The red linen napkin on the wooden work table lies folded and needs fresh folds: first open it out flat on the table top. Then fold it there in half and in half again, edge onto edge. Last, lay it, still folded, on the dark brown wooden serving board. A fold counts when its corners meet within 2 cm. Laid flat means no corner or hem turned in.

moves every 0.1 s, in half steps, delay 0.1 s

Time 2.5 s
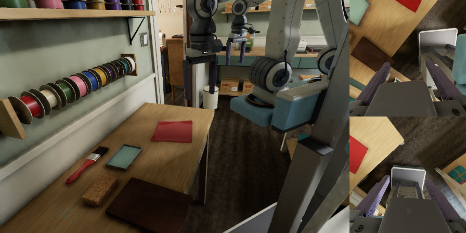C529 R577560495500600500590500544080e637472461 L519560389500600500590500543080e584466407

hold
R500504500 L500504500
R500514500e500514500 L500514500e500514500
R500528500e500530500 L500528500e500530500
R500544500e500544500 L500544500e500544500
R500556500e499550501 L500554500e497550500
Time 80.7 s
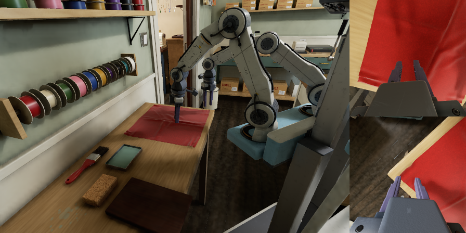C529 R546624507500600500408500460030e606533476 L500621452492599507483492598025e553508421

L553512385493468490500
L555512386493470490500
L553512390493472490500
L548510402493474490500
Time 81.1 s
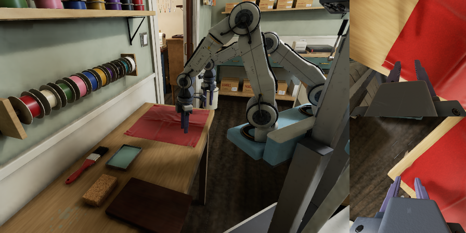C529 R546624507500600500408500460030e606533476 L508623434496600503467496594030e557506416

L536508426496482493500
L522504454496490496500
L511502477
hold
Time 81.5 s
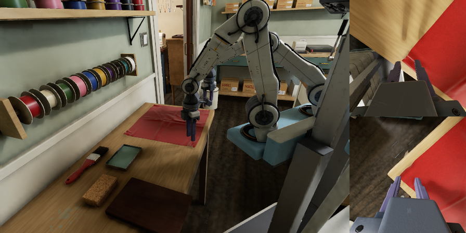C529 R546624507500600500408500460030e606533476 L514624422500600500457500590030e560504411

hold
L500500500500500500500
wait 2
R504520510500498500500 L504520501
R510538518500496500500 L510538504
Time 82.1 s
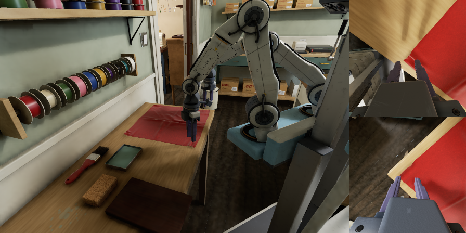C529 R546624507500600500408500460030e606533476 L514625421500600500457500590030e560504411

R512550522500494500500 L513550507
R510548518 L510548507
R506542511 L507542504
R503536506500498500493 L504534501500500500493
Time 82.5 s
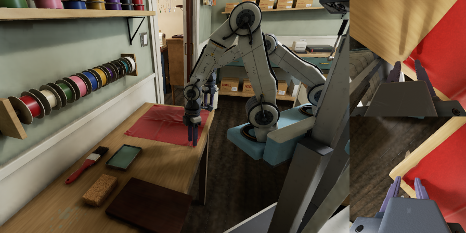C529 R548633510500600500410500457030e605536479 L516633422500600500457500590030e553507413

R500522500 L501520501
R497510500500500500492 L497510503500500500490
R496504499 L496506504500500500490
R496504499500500500491 L497506506500500500497
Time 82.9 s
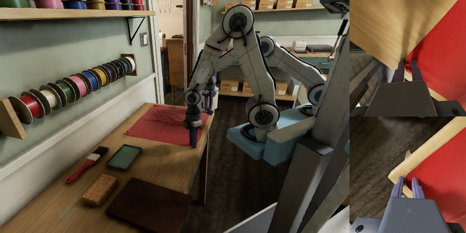C529 R548636511500600500410500457018e604537479 L517636422500600500457500590014e550508414

R494504497500500500491 L497506506
R496504496500500500497 L497506506500500500495
R496504496 L497506506500500500495
R496504496 L497506506
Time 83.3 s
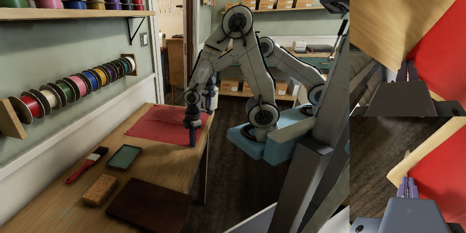C529 R547636510500600500410500457002e604538479 L516636423500600500457500590002e550508414

R494504497 L497506506
R494504497 L497506506
hold
R497504497
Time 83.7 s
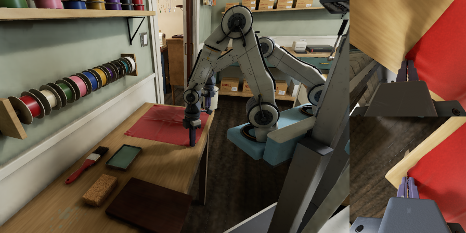C529 R546636510500600500410500457002e604538479 L516636424500600500457500590002e550508415

hold
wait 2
R500478497500506500500 L501480504500492500500
R499450496500514500500 L506452506500486500500
R501422496500520500500 L511422503500480500500
